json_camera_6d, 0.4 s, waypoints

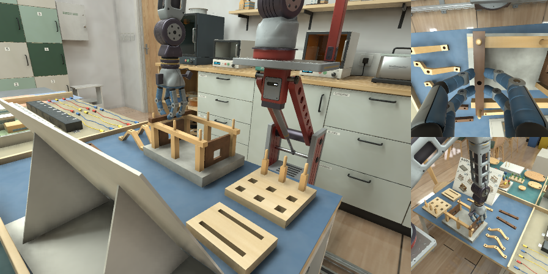R -115 -78 806, -3 93 36, 73 27 -63, 11, tips 18 -13 146, 18 14 146, -18 13 146, -18 -14 146. Base. Camera 356, 3 -93 -36
{"arm": {"position": [-0.115, -0.078, 0.806], "rotation": [0.680, -0.248, 0.690, 0.733, 0.267, -0.626], "gripper": 0.011, "thumb": [0.018, -0.013, 0.146], "index": [0.018, 0.014, 0.146], "middle": [-0.018, 0.013, 0.146], "ring": [-0.018, -0.014, 0.146]}, "base": [0.000, 0.000, 0.000]}

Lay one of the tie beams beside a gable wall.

{"arm": {"position": [-0.115, -0.078, 0.807], "rotation": [0.680, -0.248, 0.690, 0.733, 0.267, -0.626], "gripper": 0.008, "thumb": [0.018, -0.014, 0.146], "index": [0.018, 0.014, 0.146], "middle": [-0.018, 0.013, 0.146], "ring": [-0.018, -0.014, 0.146]}, "base": [0.000, 0.000, 0.000]}
